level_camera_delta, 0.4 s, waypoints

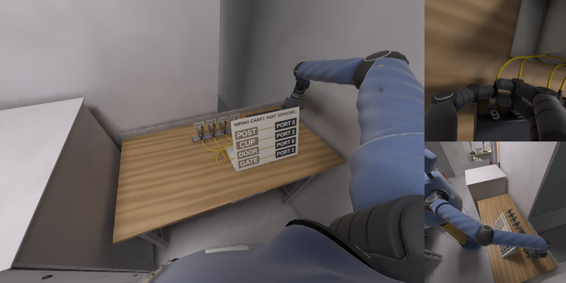R 500 711 835, -20 97 -14, -88 -25 -40, 3, tips 0 -14 159, 15 11 161, -15 11 161. Base. Head -15 48. Camera 771, 0 75 66, 100 0 0

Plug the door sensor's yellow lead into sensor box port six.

R499499503500500500497t500515491i500487493m500487493
